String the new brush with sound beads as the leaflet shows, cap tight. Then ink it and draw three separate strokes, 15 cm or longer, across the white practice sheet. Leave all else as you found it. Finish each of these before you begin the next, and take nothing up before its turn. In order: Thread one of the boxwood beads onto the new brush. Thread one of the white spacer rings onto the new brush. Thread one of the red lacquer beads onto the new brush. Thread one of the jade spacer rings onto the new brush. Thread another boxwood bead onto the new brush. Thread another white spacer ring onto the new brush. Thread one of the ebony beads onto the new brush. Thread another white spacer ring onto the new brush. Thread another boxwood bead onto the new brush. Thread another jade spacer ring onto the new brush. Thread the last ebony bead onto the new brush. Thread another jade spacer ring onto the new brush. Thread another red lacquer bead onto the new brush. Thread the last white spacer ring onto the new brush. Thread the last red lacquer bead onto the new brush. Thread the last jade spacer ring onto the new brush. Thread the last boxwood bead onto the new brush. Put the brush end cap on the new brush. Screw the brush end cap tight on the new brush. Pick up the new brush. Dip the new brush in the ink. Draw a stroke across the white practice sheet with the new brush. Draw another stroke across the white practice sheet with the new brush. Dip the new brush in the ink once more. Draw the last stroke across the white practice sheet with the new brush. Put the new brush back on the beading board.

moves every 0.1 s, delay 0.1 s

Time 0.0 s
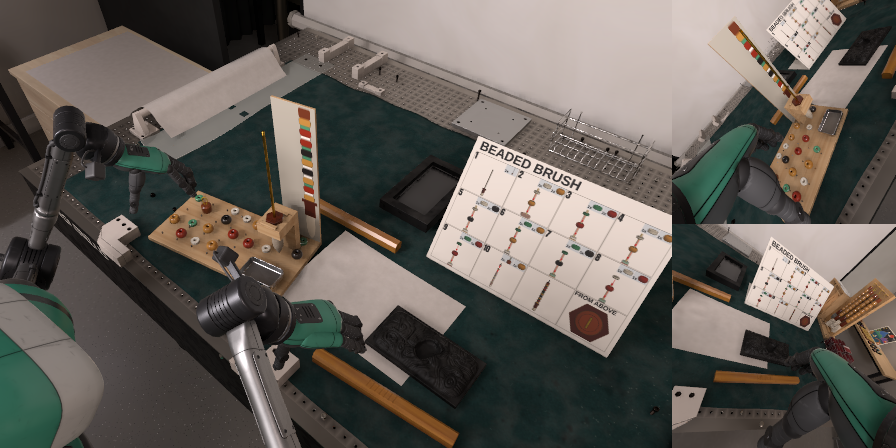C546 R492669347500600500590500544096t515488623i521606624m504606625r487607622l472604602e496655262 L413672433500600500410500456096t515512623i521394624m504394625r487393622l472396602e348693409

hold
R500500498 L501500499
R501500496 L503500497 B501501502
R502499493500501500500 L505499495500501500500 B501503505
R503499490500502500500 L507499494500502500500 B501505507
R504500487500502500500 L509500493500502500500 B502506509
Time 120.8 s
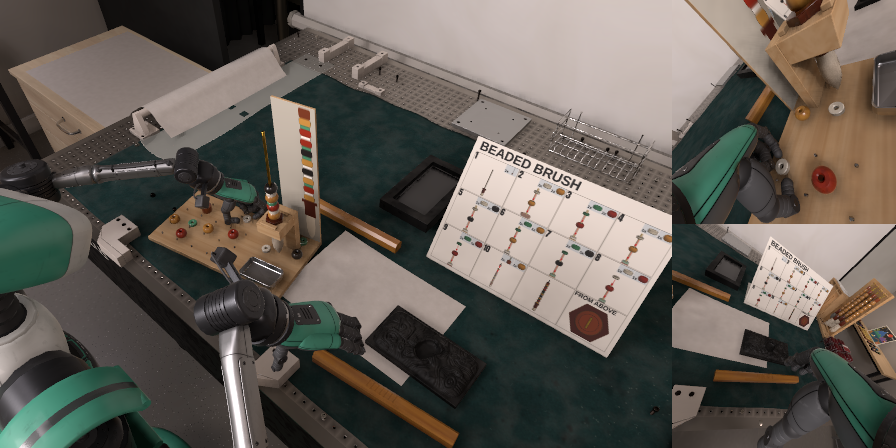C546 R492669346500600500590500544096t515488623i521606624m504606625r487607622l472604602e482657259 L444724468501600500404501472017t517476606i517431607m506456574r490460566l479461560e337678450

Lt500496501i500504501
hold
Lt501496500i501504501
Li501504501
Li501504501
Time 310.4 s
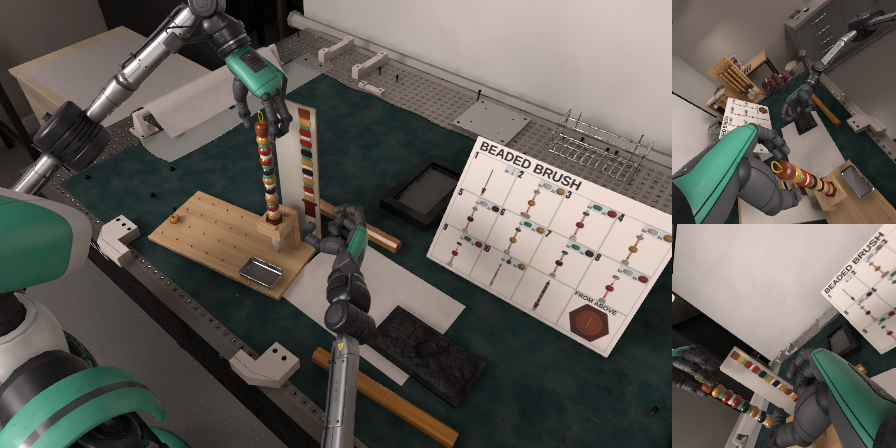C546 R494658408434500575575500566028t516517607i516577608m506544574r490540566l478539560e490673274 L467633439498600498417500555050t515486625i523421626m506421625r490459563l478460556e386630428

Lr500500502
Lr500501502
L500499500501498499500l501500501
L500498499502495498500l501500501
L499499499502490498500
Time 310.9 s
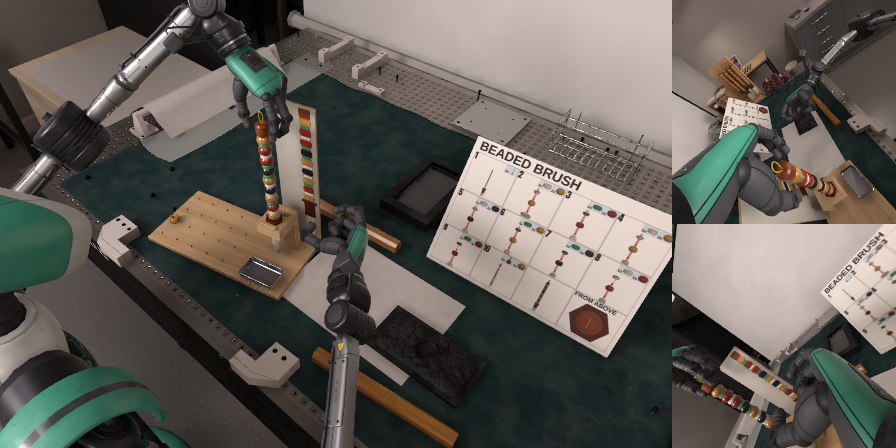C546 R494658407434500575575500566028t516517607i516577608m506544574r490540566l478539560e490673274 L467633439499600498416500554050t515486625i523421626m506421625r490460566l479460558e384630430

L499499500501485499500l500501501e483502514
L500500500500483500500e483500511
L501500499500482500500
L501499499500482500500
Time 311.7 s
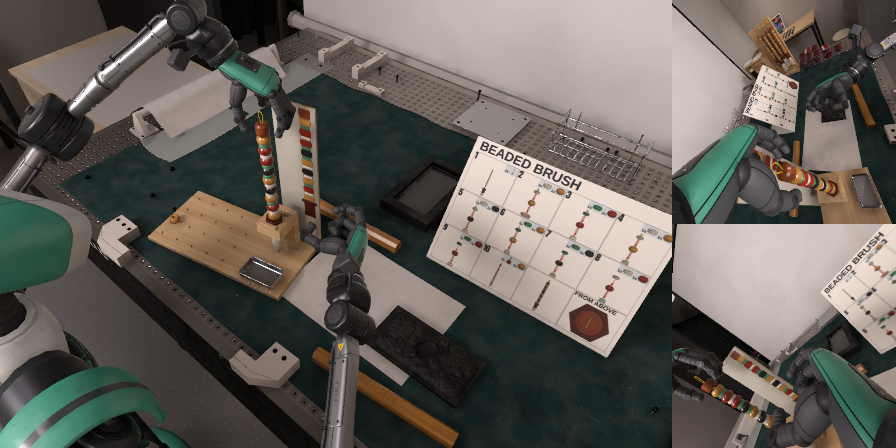C546 R494658408434500575575500566028t516517607i516577608m506544574r490540566l478539560e490673274 L467633439500600500400500506050t515486625i523421626m506421625r490460566l479461559e374630437

L499499500500482499500
L499500500500482500500
L500499501500482500500
L500499501500482500500e496490496
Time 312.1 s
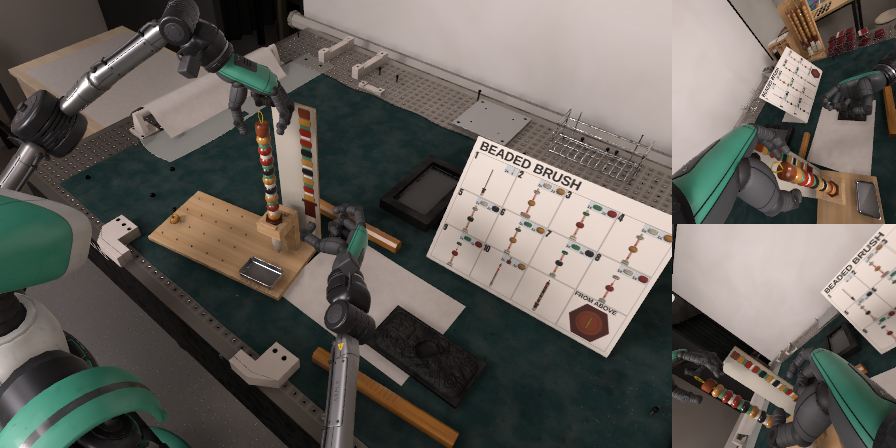C546 R494658408434500575575500566028t516517607i516577608m506544574r490540566l478539560e490673274 L467632439500600500402500480050t515486625i523421626m506421625r490460566l479461559e372629437

L500499500500482500500
L499500500500481501500
L500498499501482500500
L500499499501482500500
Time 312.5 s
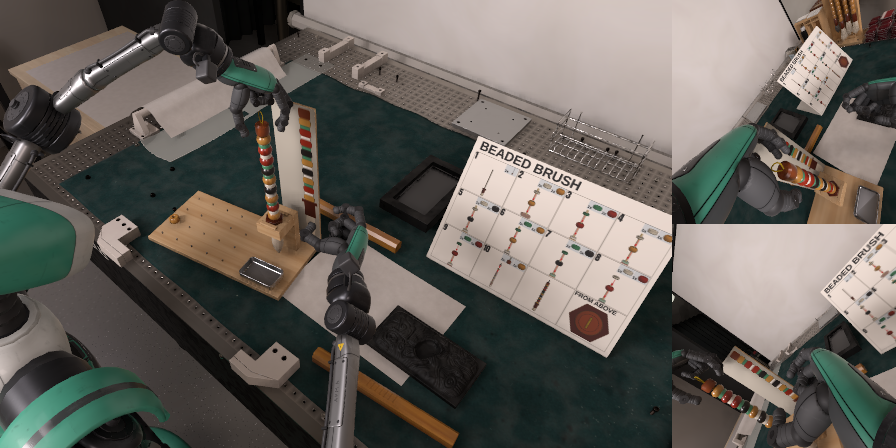C546 R494658408434500575575500566028t516517607i516577608m506544574r490540566l478539560e491674274 L467632439500600500411500455050t515486625i523421626m506421625r490460566l479461559e371625435

L499500499500482500500
L499500500500482500500
L500500500500482500500
L500499500500482500500
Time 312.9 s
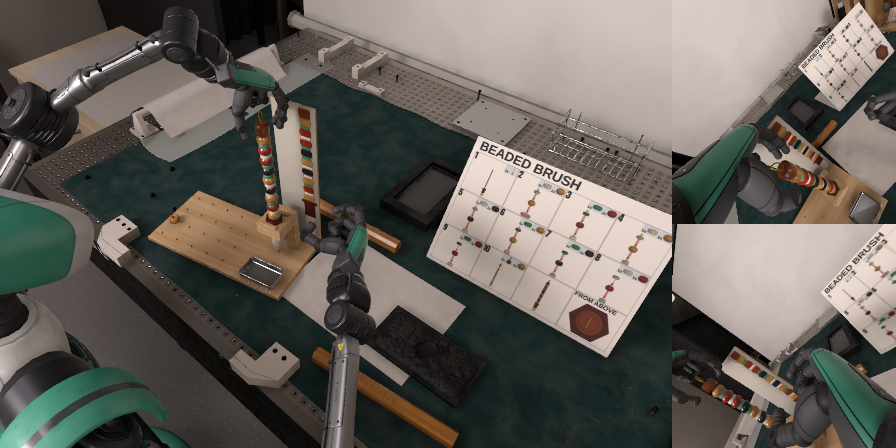C546 R494658408434500575575500566028t516517607i516577608m506544574r490540566l478539560e491674274 L467632439501600500423500436050t515486625i523421626m506421625r490460566l479461559e373623432

L500500500500482501500
L500500500500482501500
L500501500500482500500e508492489
L500500500501482500500e508492489
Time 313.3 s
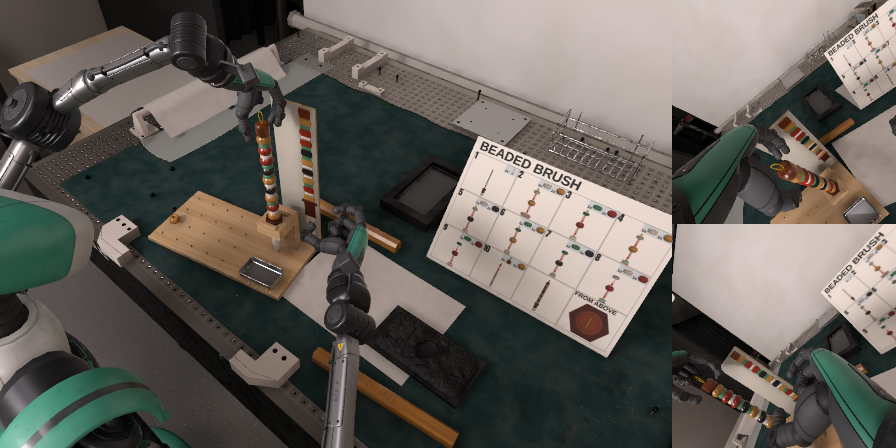C546 R494658407434500575575500566028t516517607i516577608m506544574r490540566l478539560e491674274 L467632439500600499443500418050t515486625i523421626m506421625r490460566l479461559e376620428

L499500499501482500500e511493488
L500500499500481500500
L500500500500481500500
L501498500500482500500
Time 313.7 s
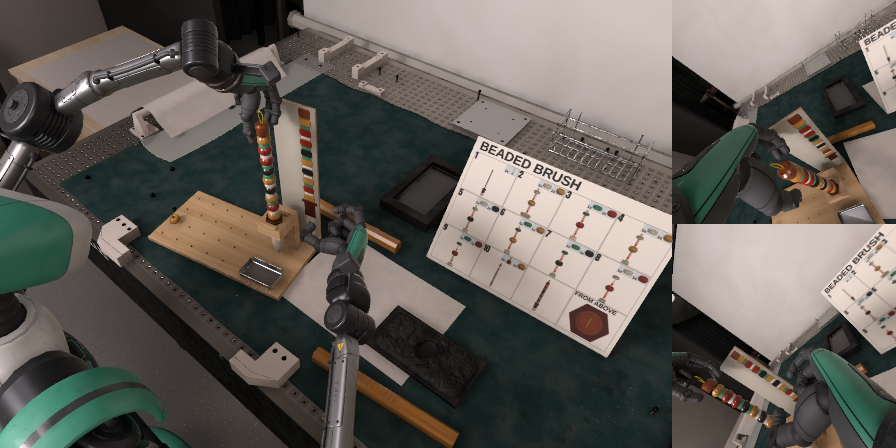C546 R493658407434500575575500566028t516517607i516577608m506544574r490540566l478539560e491674274 L467633439501600500467500406050t515486625i523421626m506421625r490460566l479461559e381618423

L500499499500482501500
L499500499500482501500
L499500499500482500500
L500500500500482500500
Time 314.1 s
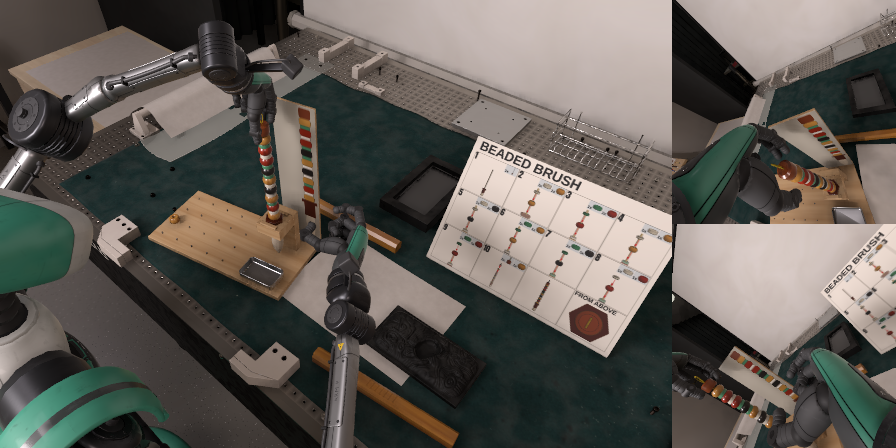C546 R494658407434500575575500566028t516517607i516577608m506544574r490540566l478539560e491673274 L467632439500600500492500400050t515486625i523421626m506421625r490460566l479461559e387618417

L500500501500482500500
L500501500501484500500
L499501500501487500500e512500482
L499500500500492501500e508498486
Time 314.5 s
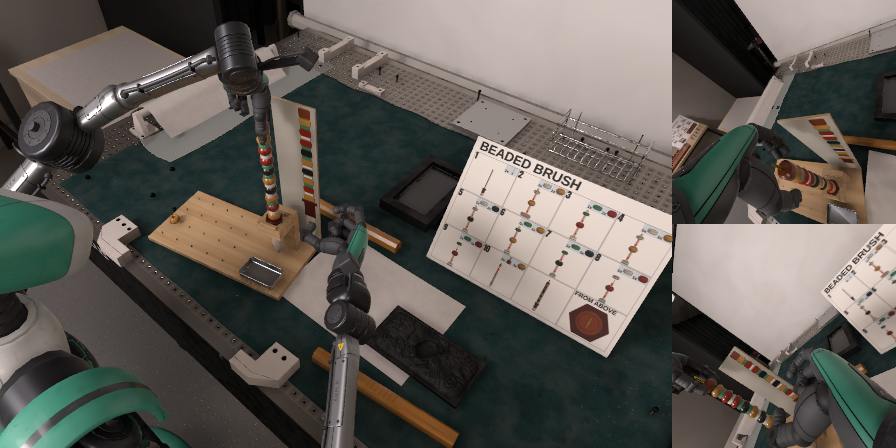C546 R494658408434500575575500566028t516517607i516577608m506544574r490540566l478539560e491674274 L467633439500600500518500402050t515486625i523421626m506421625r490460566l479461559e393619409

L499498500500497500500e504498493
Le501499498
hold
hold
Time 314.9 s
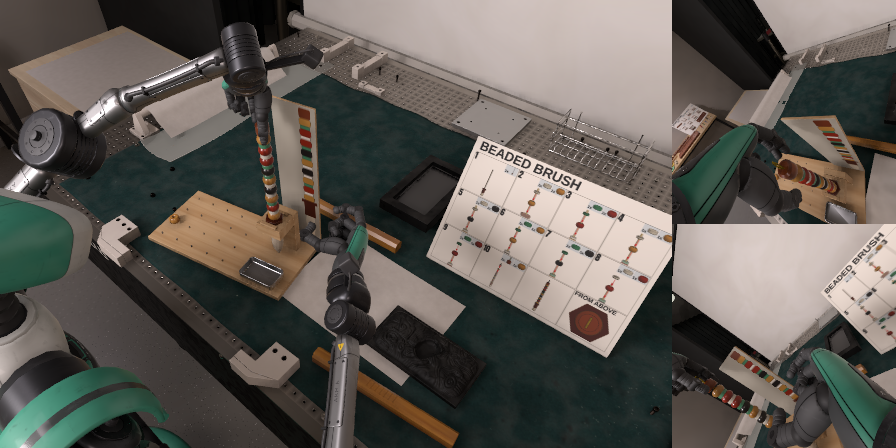C546 R493658407434500575575500566028t516517607i516577608m506544574r490540566l478539560e491674274 L467633439500600500521500402050t515486625i523421626m506421625r490460566l479461559e394619407

Lt500495500i500505500m500505500
hold
Lt500495500i500506500m500505500
Lt500495500i500506500m500505500
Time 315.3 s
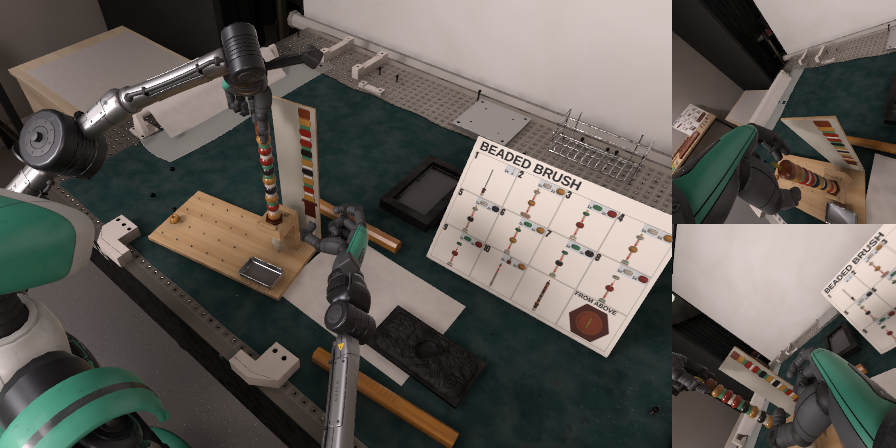C546 R494658407434500575575500566028t516517607i516577608m506544574r490540566l478539560e491674274 L467632439500600500521500402042t515482625i523425626m506425625r490460566l479461559e394619407

Lt500495500i500506500m500505500
Lt500495500i500506500m500505500
Lt500495500i500506500m500505500
Lt500495500i500506500m500505500
